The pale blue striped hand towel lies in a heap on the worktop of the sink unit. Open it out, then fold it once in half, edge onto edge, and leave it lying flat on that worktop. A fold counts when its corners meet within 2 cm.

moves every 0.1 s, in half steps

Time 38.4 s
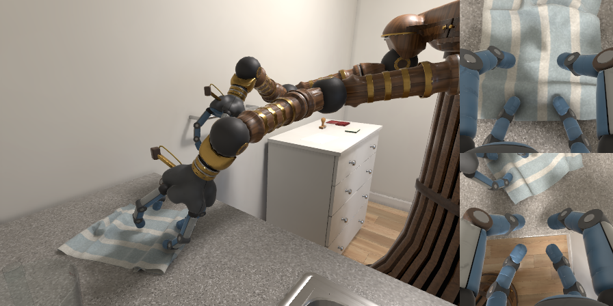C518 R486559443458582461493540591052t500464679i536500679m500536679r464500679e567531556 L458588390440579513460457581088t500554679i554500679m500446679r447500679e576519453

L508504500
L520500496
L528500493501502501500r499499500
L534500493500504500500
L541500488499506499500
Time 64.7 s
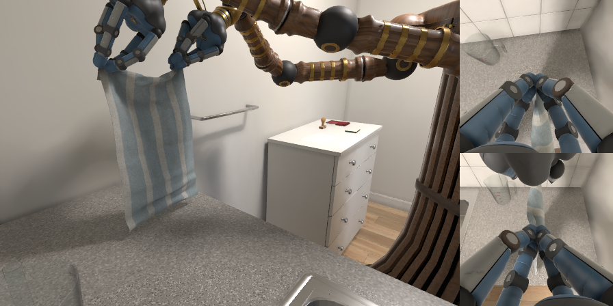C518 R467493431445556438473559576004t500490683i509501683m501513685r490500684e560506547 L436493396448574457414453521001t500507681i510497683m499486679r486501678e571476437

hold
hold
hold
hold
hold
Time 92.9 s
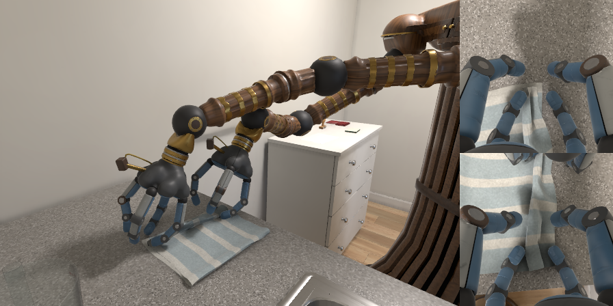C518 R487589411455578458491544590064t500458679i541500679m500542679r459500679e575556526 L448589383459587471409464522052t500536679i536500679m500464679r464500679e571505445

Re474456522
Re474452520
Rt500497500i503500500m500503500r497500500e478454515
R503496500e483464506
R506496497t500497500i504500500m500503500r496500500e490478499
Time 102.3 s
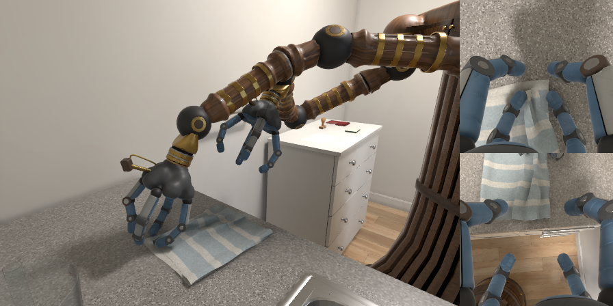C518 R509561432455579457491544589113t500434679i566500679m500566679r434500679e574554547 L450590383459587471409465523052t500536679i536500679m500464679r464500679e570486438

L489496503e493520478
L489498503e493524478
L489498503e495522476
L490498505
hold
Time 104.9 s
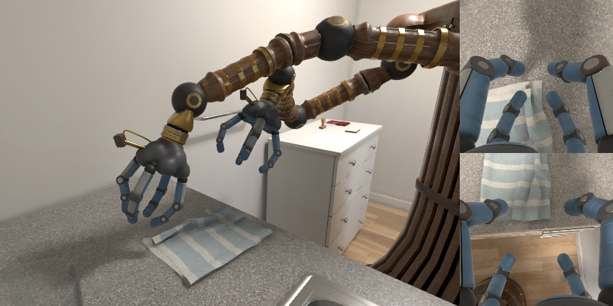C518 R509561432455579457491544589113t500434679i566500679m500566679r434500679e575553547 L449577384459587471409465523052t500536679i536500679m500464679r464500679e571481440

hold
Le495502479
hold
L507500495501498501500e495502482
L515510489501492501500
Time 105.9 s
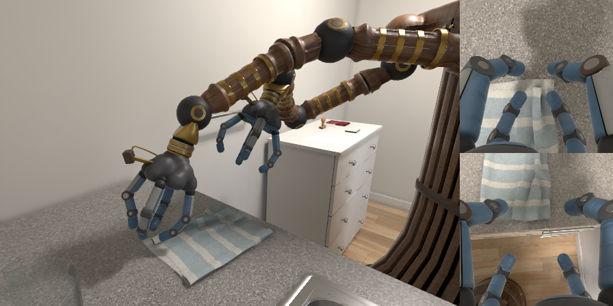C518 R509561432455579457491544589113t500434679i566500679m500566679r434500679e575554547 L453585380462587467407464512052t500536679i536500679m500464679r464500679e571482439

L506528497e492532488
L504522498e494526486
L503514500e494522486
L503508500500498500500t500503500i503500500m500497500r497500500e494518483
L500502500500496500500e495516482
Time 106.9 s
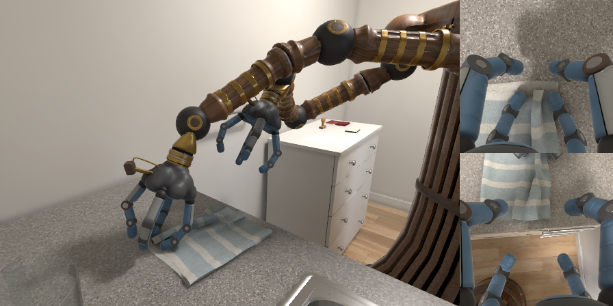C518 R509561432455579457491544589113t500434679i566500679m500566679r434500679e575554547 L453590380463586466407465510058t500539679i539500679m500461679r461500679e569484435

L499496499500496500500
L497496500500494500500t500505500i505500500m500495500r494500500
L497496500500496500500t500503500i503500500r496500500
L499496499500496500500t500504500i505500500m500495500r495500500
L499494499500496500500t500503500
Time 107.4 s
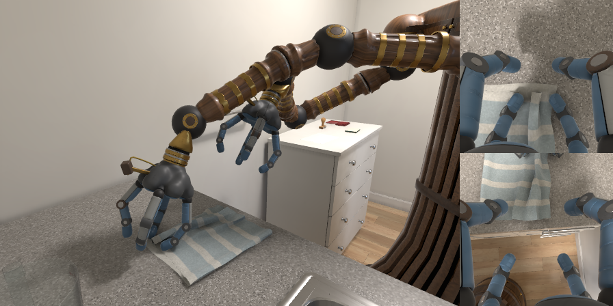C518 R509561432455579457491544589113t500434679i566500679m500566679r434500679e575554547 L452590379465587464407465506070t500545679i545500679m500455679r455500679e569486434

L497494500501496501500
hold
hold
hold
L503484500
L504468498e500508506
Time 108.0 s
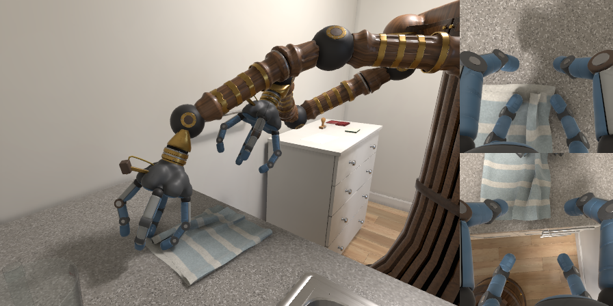C518 R509561432455579457491544589113t500434679i566500679m500566679r434500679e575554547 L451588379465587464407465504073t500547679i547500679m500454679r453500679e569487434

L506448500497504497500e503504514
L507440501496510496500e504500517
L507446501496512496500e505496513
L507462501494512495500e502506507
L504480498
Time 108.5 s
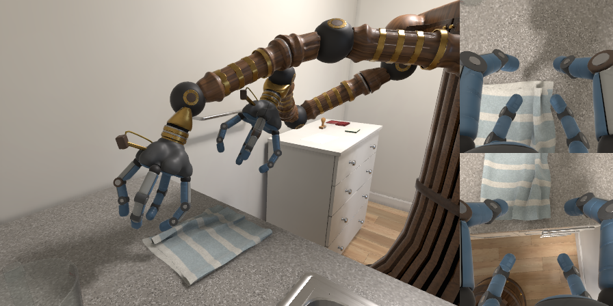C518 R509561432455579457491544589113t500434679i566500679m500566679r434500679e574554547 L452575379465587464406468513074t500547679i547500679m500454679r453500679e571483440

L503492500
hold
hold
L517480496
L534458493e510484525
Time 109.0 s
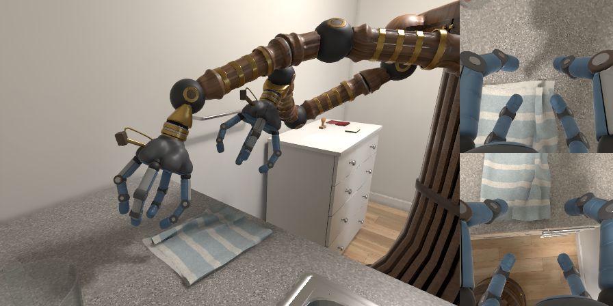C518 R509561432455579457491544590113t500434679i566500679m500566679r434500679e574554547 L453574379466587464406469514074t500547679i547500679m500454679r453500679e571481441

L556438486e522468544
L576434482e528456550
L585434475499504499500e530448544
L589442470496508496500e530454538
L593450466494512492500e529468537
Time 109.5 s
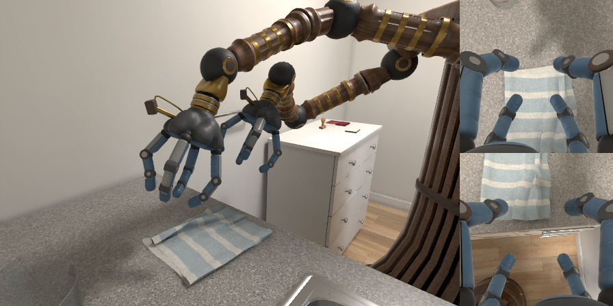C518 R509561432455579457491544589113t500434679i566500679m500566679r434500679e575554547 L473557374464586464407469518074t500547679i547500679m500454679r453500679e581465456

L593456463492516490500e524486538
L594462459491518489500e522498539
L596470460491520489500e517512537
L586480462491522489500e510524531
L571488467491520489500e503532524
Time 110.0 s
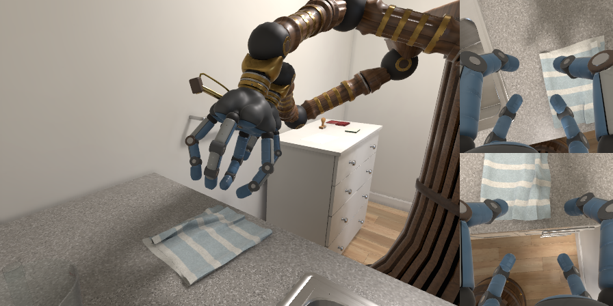C518 R509561432455579457491544589113t500434679i566500679m500566679r434500679e575554547 L497548364464586464410478537074t500547679i547500679m500454679r453500679e588461466

L551494474494514492500e498524511
L536496481495510493500e495522506
L524500489
hold
L503498500
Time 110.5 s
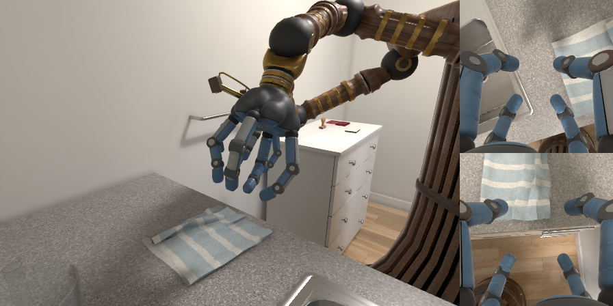C518 R509561432455579457491544589113t500434679i566500679m500566679r434500679e575554547 L506547360465587464412484545074t500547679i547500679m500454679r453500679e589464469

hold
hold
hold
hold
hold
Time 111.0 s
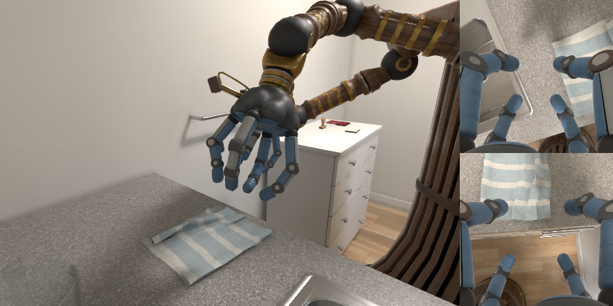C518 R509561432455579457491544589113t500434679i566500679m500566679r434500679e575554547 L506547360466587464412484545074t500547679i547500679m500454679r453500679e589464469

hold
hold
hold
hold
hold
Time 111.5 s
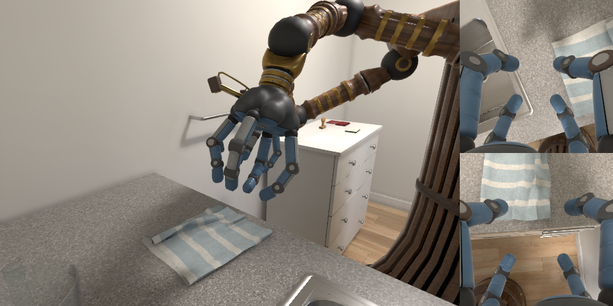C518 R509561432455579457491544589113t500434679i566500679m500566679r434500679e575554547 L506547360466587464412484545074t500547679i547500679m500454679r453500679e589464469

done
